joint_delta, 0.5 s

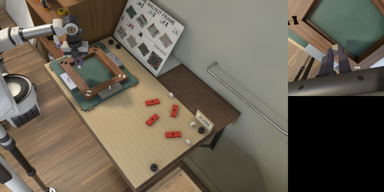R joints -98 91 80 121 83 98 99, 561 248 122, 0 -1 -100, 84 -54 0, 11. Torso joints 687. Base. Camera 260 -658 1028, 39 49 -78, 82 -58 5

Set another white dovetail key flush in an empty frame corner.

R416495550407546464774489 T501 B500500500
